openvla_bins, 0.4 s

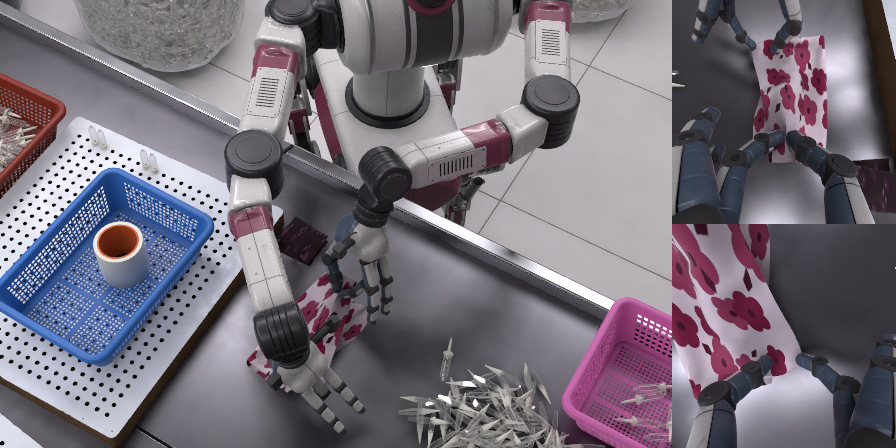R -49 270 1799, 14 47 87, 74 54 -41, 25, tips 0 -22 144, 23 101 131, 0 21 147, -23 100 132. L 12 111 1844, -29 82 49, -79 -49 36, 0, tips 0 11 145, 23 -78 145, 0 -6 146, -23 -78 145. Camera 1647, 0 -57 -82

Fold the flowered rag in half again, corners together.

126 127 130 128 128 128 28 128 132 128 128 128 128 128 121 128 128 128 128 128 128 128 128 128 128 0 128 128 128 128 128 128 128 128 128 128 128 128
